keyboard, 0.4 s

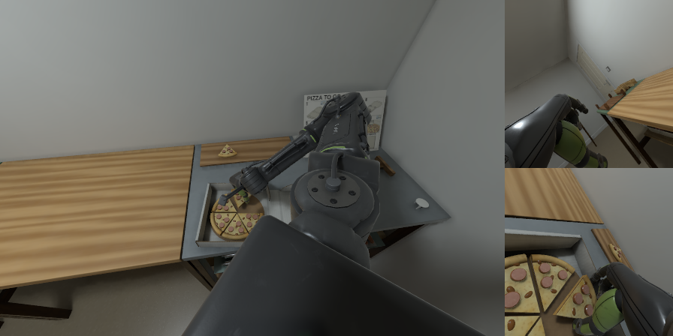R -45 582 406, 11 99 8, -58 0 81, 46, tips 15 6 125, 15 89 126, 7 44 67, -9 41 60, -21 40 54. L -519 441 -78, -67 71 21, 67 71 -22, 57, tips 15 2 125, 15 -96 126, 6 -44 74, -10 -40 66, -21 -39 60. Base. Head -57 47. Camera 1443, 0 73 68, 100 0 0

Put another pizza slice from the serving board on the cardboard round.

R> a2 f17 q1 x15 L> x1
